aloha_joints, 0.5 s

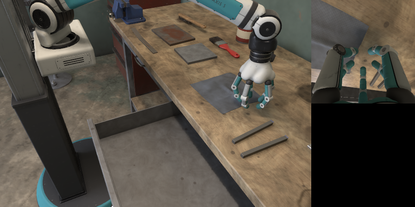R joints 41 59 54 -4 64 81, 598 -492 190, 1 -9 -100, -52 -85 7, 50, tips 0 -33 147, 31 -10 146, 19 27 146, -19 26 146, -31 -10 147. Torso joints 695. Camera 67 -951 702, 29 72 -63, 92 -39 -3
[0.720, 1.033, 0.934, -0.068, 1.112, 1.420, 0.31, 0.000, -0.033, 0.147, 0.031, -0.010, 0.146, 0.019, 0.027, 0.146, -0.019, 0.026, 0.146, -0.031, -0.010, 0.147, 0.695]

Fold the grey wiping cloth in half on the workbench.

[0.730, 1.042, 0.902, -0.067, 1.134, 1.407, 0.39, 0.000, -0.040, 0.147, 0.038, -0.012, 0.146, 0.023, 0.032, 0.146, -0.024, 0.033, 0.147, -0.038, -0.013, 0.147, 0.695]
